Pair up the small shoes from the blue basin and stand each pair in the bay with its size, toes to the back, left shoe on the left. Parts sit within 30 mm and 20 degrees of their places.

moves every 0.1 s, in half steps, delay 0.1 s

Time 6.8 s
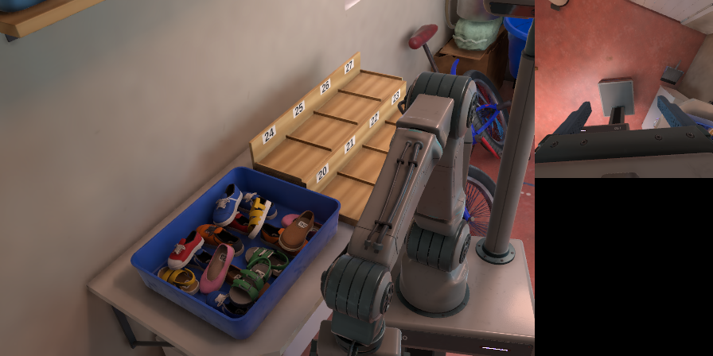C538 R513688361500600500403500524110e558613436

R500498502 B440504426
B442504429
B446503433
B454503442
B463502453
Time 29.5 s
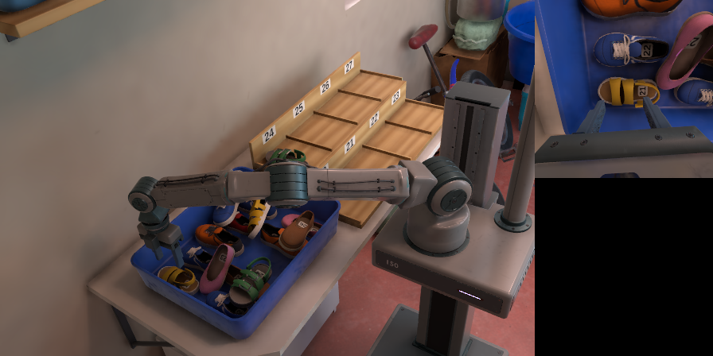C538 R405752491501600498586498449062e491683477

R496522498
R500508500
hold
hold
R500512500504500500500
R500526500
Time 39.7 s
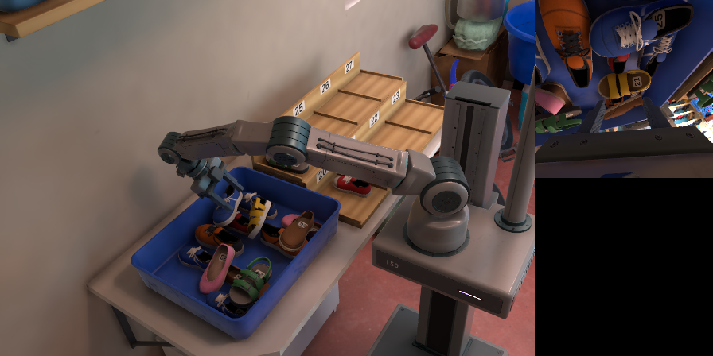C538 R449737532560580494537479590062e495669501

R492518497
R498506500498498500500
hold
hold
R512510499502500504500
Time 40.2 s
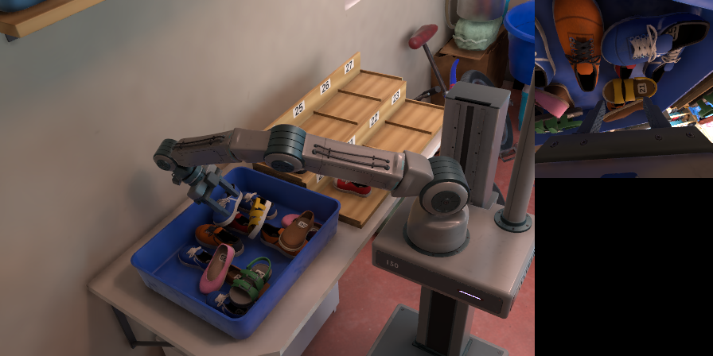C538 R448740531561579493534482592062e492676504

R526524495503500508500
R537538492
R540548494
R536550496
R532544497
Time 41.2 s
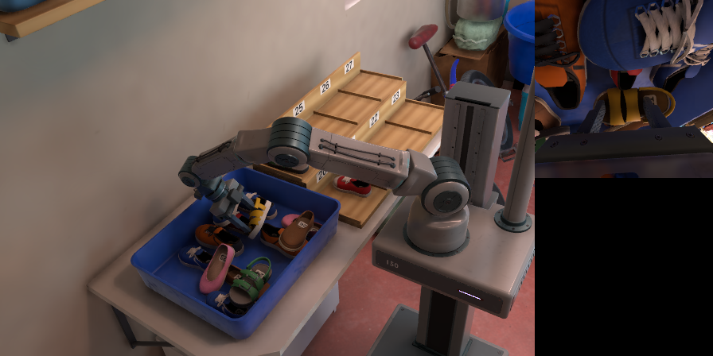C538 R460755530558581494534482592062e495667497

R500500500500502502460
R500500500500502502460
R500500500500500500460
R500500500500500500490
R500492500500500500490
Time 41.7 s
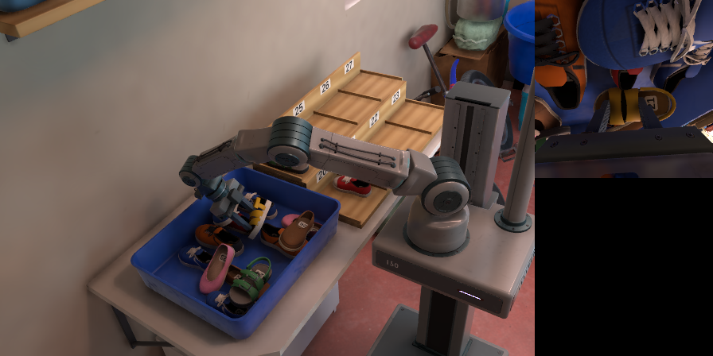C538 R460755530558581494535482592045e495666497

R500480500500500500490
R500464500
R500450500
R500446500
R502452500
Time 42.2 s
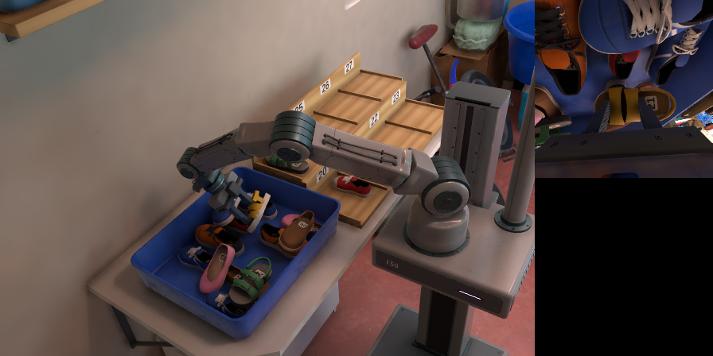C538 R460747530558582494535482592045e497663497

R500468502
R500486502
R500496500
hold
hold
hold
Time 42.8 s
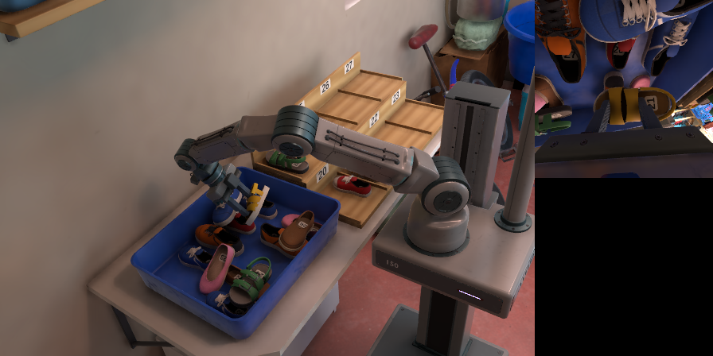C538 R460742530558581494535482592045e499660496

R502484502504504500500
R509466505508508501500e513478485
R523456510512510503500
R540458514513514505500
R559464524517518504500
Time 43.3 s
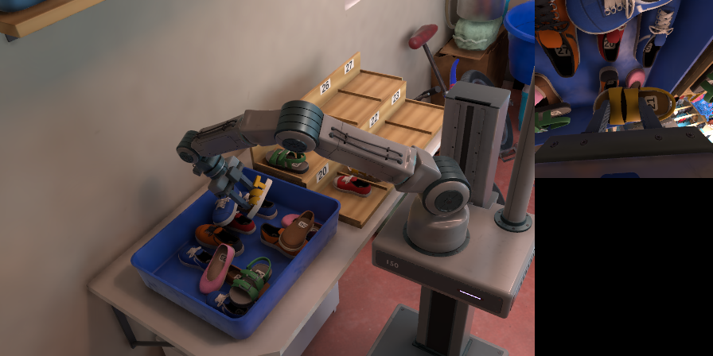C538 R463735531556583496541477588045e501655494

R578472534519522506500
R593482543523526508500
R603488550527530509500
R608494554527534509500
R610498555527536511500
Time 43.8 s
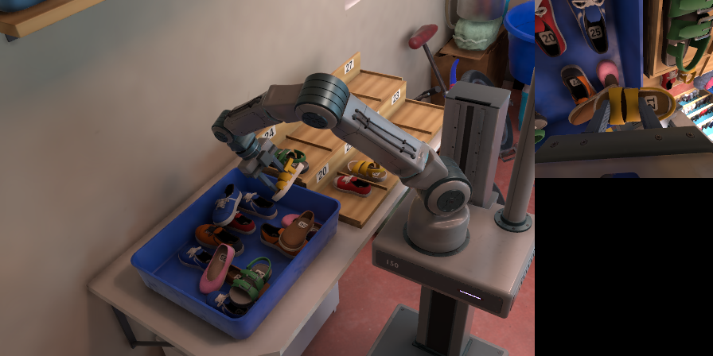C538 R486730542549587500562465570045e514639491

R610500559527536511500
R609500564527538513500
R607498568527538513500
R603496570527540513500
R600498576526540516500
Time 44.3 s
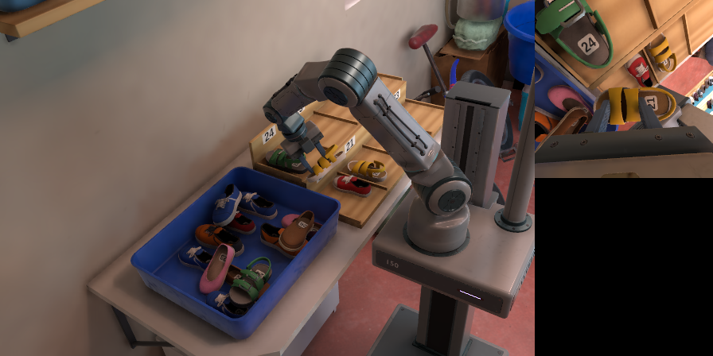C538 R515730558539592506585461535045e528627492

R596498581526540516500
R593498585524540516500
R589498588524540516500
R585500590522540518500
R583502588520538518500
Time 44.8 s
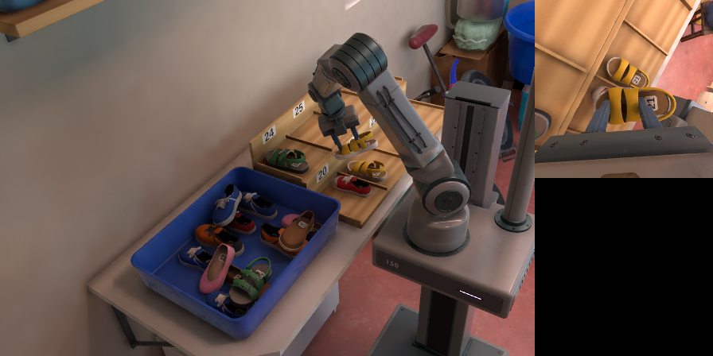C538 R540730580529595514596471494045e535623500

R577508583518534516500
R570516575516532515500
R559526565513528513500
R550536553511524511500
R536548541509522511500
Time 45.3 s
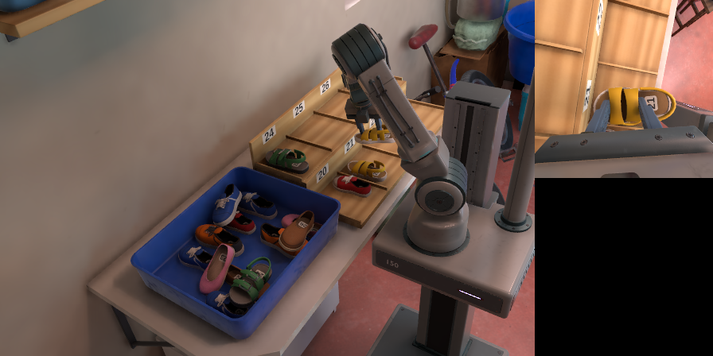C538 R558734600521596520592488462045e537625516

R525558530509520511500
R516566519509518511500
R507570511507518509500
R499566506505514508500
R491556507503510506500
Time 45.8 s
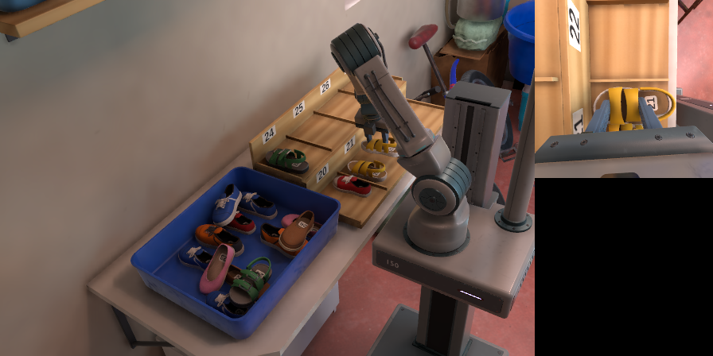C538 R563751606516596523584499446045e537631531

R489540507
R491526507
R494514503
hold
hold
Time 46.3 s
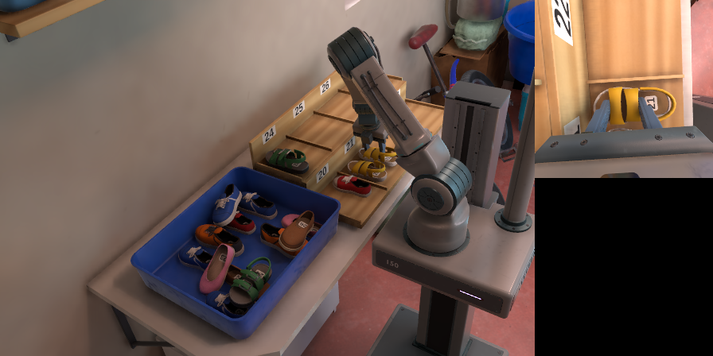C538 R561758607515596524582501443045e536636538

R500500500500500500500
hold
hold
hold
R500500500500500500515
R500500500500500500508
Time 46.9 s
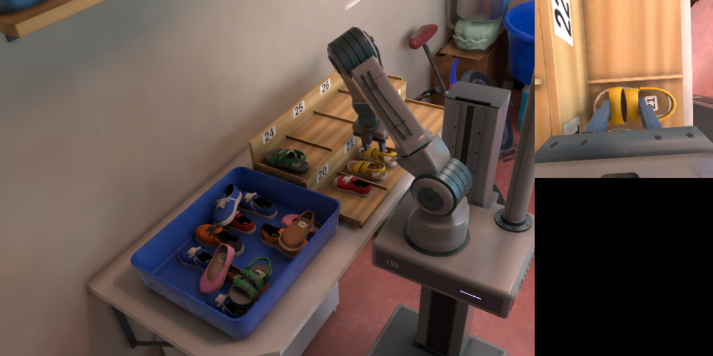C538 R561758607515596524582501443046e536636538

hold
R498488496
R493470493500498502500
R491450489498496502500
R493440489498494500500
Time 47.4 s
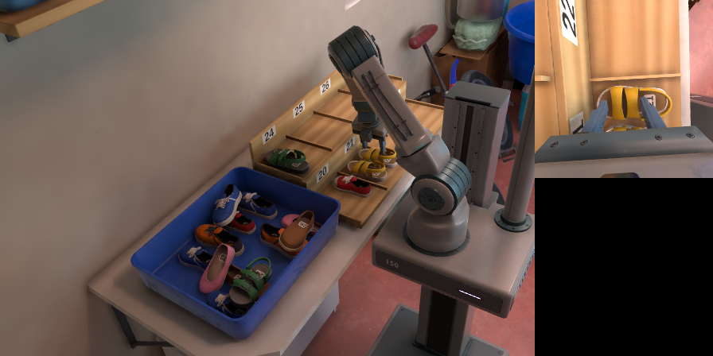C538 R561754606514596524583502444053e536634536

R486442481498490498500
R475450466496486498515
R460462444494480501500
R446474423494476501500
R434486406494472501500
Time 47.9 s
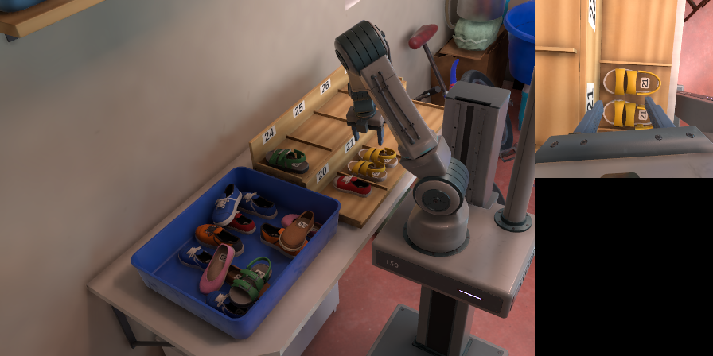C538 R554741597511597522590500456068e539626521

R425496395494468501500
R421502393492466501500
R421502393492464501500
R423502393492464501500
R425502391494464501500
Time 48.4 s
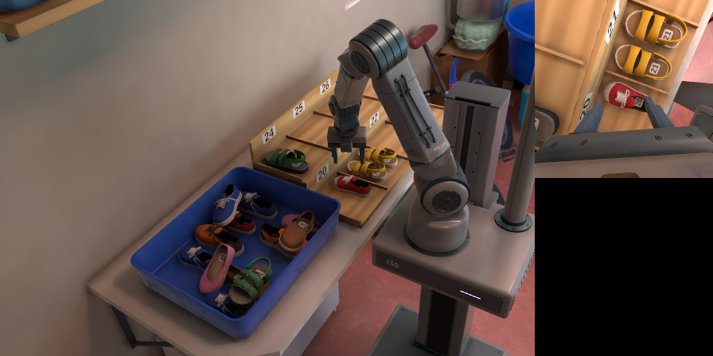C538 R534741569504598519599499484068e545618502

R423500391494462503500
R421500389494462503500
R421502391494462503500
R419502391496460504500
R419500393496460504500
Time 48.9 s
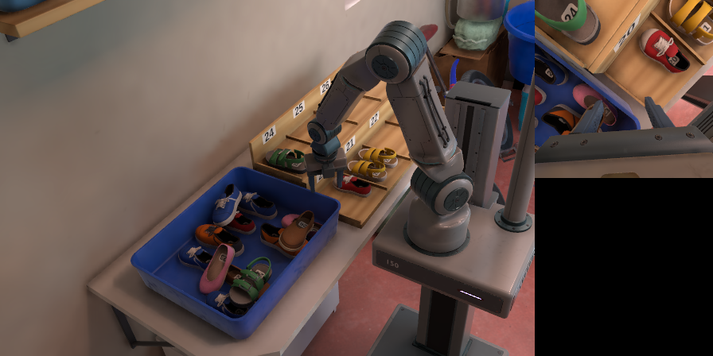C538 R513741541497599515598500519068e552616490

R421500393496462504500
R421500391496462504500
R421500389499462506500
R419500391499462506500
R419500391499462506500
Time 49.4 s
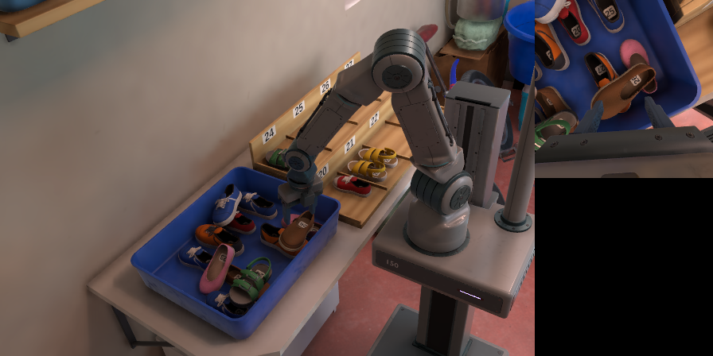C538 R493741512489599511585504552068e552616482

R419500391499464506500
R421502389501466506500
R425502393501468506500
R430500400501470506500
R439500416500474504500
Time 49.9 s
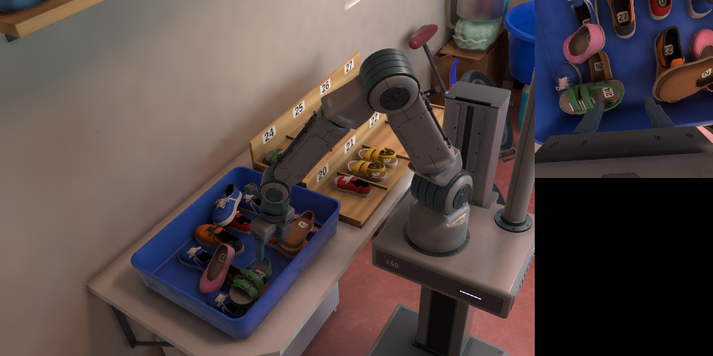C538 R472741483481598507565507576068e545621471

R449504429500480504500
R460510446500486504500
R474514464500490502500
R486510481500494502500
hold
